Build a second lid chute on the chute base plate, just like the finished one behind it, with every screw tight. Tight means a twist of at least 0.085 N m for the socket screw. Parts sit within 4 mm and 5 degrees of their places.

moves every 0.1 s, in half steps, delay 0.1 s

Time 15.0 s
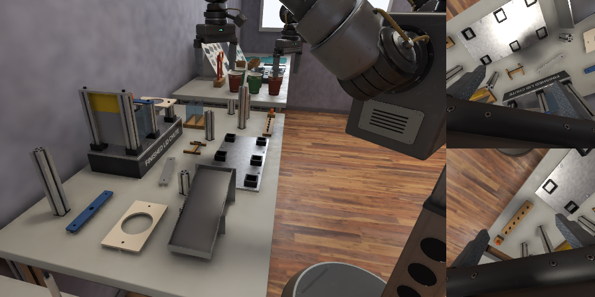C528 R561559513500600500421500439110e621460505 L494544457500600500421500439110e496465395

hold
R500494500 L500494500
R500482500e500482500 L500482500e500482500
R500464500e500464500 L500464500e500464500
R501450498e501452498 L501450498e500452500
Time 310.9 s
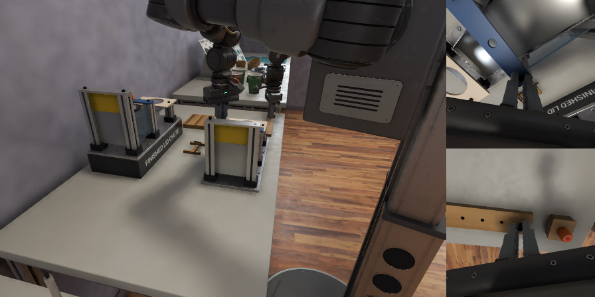C528 R559621559500600501489499599009e606513552 L498590463500600500411500455009e473498412

L501500498500550500500
L500500500500594500500e508472505
L500500500500620500500
L501500498500624500500
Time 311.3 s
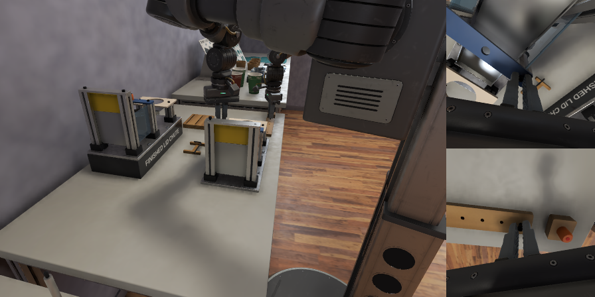C528 R559621559500600501489499599009e606513552 L498590463500600500401500487009e473496413

L501500498500624500500e515470510
L500500500499626502500
L498500499500624500500
L498500499500624500500
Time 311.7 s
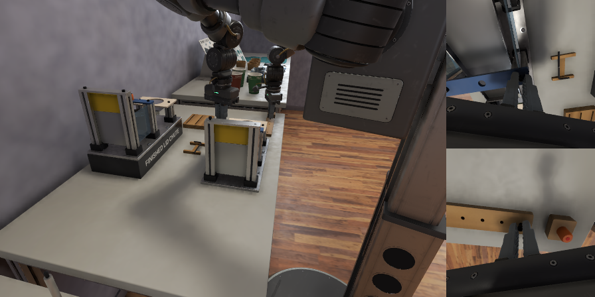C528 R559621559500600501489499599009e606513552 L498590463500600500428500569009e476489414

L498500499500624500500e511482505
L500500500499624502500e505496503
L500500500500622500500
L499500502500624500500e500500500
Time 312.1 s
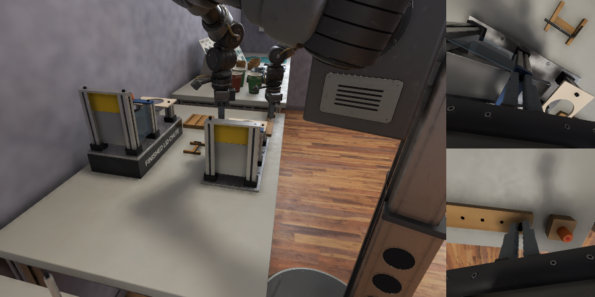C528 R559621559500600501489499599009e606513552 L498590462500600500508500600009e478486415

L498500499500624500500
L498500499500624500500e498502499
L500500500500626500500e495506497
L499500502500624500500
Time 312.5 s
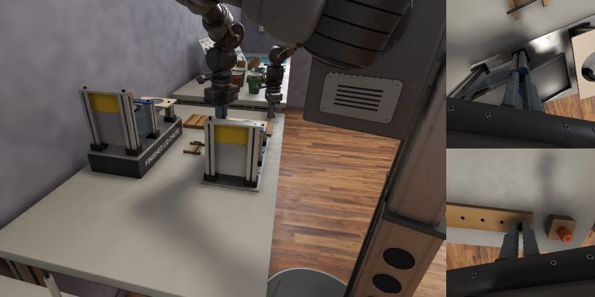C528 R559621559500600501489499599009e606513552 L498590462500600500582500557009e478485415

L500500500500624500500e500500500
L500500500500624500500e498500499
L500500500500624500500e497500498
L500500500500624500500e497502498
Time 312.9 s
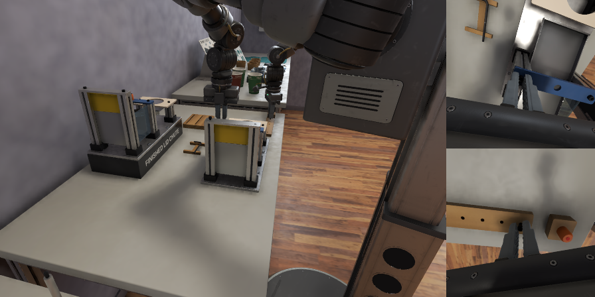C528 R559621559500600501489499599009e606513552 L498590462500600500596500472009e478485415

L500500500500626500500e500500500
L500500500500624500500e498502499
L500500500500624500500e500500500
L500500500500624500500e502498501
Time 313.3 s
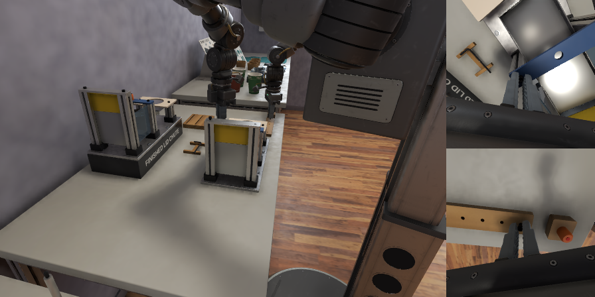C528 R559621559500600501489499599009e606513552 L498590462499600500539500408009e478485415

L500500500500624500500
L500498500500618500500
L500498500500574500500
L500498500500530500500
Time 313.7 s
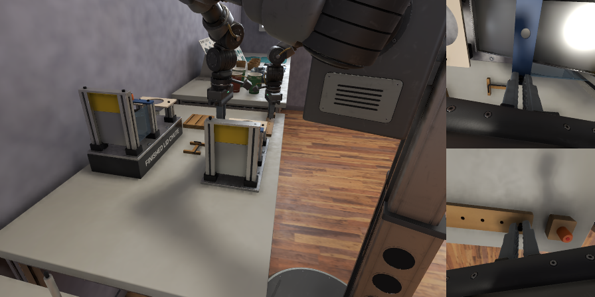C528 R559621559500600501489499599009e606513552 L498590462500600500455500411009e480483416

hold
hold
L500500500500450500511
L500500500500402500500
